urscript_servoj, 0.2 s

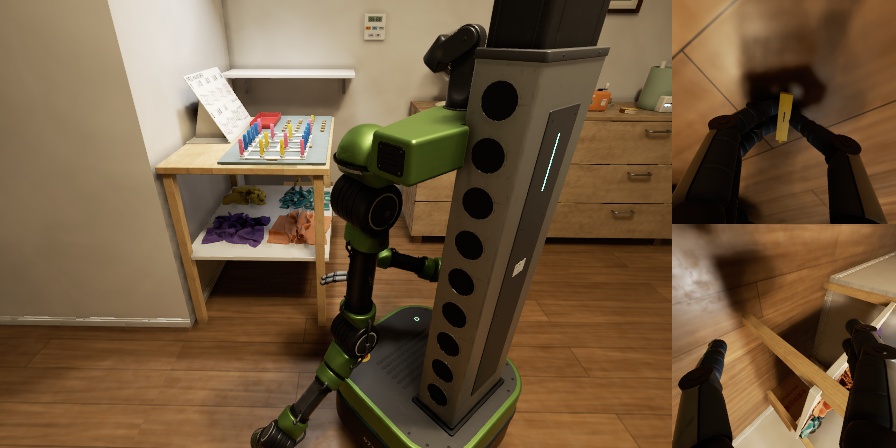R joints -48 -11 116 -15 -105 2, 391 36 329, 61 32 -73, 44 63 64, 126, tips 0 -75 146, 12 74 147, -12 74 147. L joints 86 -3 55 51 -54 78, 171 484 19, 2 -8 -100, 97 25 0, 8, tips 0 12 145, 12 -12 147, -12 -12 147. Torso joints 117. Base. Camera -424 714 1188, 68 -55 -48, -63 -78 0
servoj([-0.8414, -0.1844, 2.0198, -0.2539, -1.8253, 0.0268]) # right
rq_move(0) # right
set_thumb([0.000, -0.075, 0.146]) # right
set_index([0.012, 0.074, 0.147]) # right
set_middle([-0.012, 0.074, 0.147]) # right
servoj([1.5014, -0.0513, 0.9547, 0.8901, -0.9433, 1.3674]) # left
rq_move(240) # left
set_thumb([0.000, 0.012, 0.145]) # left
set_index([0.012, -0.012, 0.147]) # left
set_middle([-0.012, -0.012, 0.147]) # left
set_torso([0.117])
set_base([0.000, 0.000, 0.0000])

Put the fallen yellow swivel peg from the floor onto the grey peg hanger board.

servoj([1.5017, -0.0829, 1.0371, 0.8629, -0.9763, 1.4149]) # left
rq_move(255) # left
set_thumb([0.000, -0.001, 0.139]) # left
set_index([0.012, 0.001, 0.142]) # left
set_middle([-0.012, 0.000, 0.142]) # left
set_base([0.000, 0.000, 0.0001])
